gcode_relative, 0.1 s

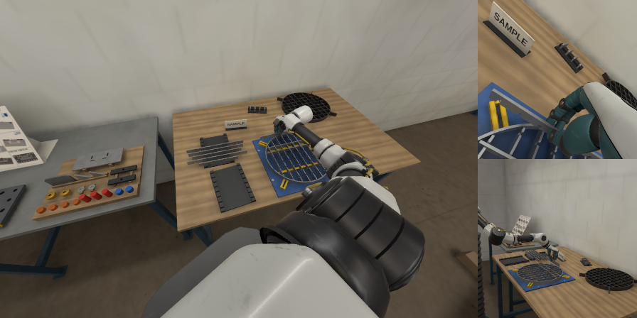R 438 -633 86, 4 -1 -100, 93 -37 5, 0, tips 15 38 124, 24 53 125, 6 53 125, -10 43 56, -22 42 51. Base. Head -38 52. Camera 50 -53 699, 48 -38 -79, -62 -79 0

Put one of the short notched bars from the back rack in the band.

G91 G1 X-7.4 Y-11.9 Z-0.6
